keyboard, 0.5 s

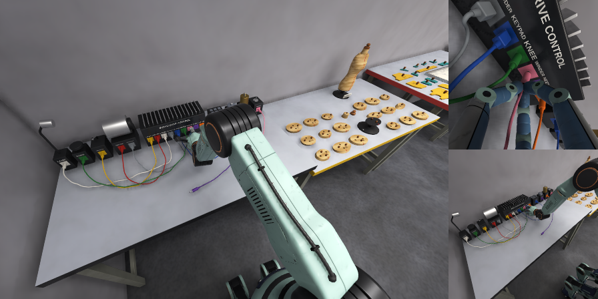R -168 633 679, -31 31 90, 74 -51 44, 2, tips 0 -9 147, 7 5 147, -8 5 147. Base. Camera 681, 0 75 67, 100 0 0

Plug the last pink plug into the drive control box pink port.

> a1 f1 i2 q1 j1 x2 thumb 0 5 -3 index -1 -1 -2 middle 7 -5 -4
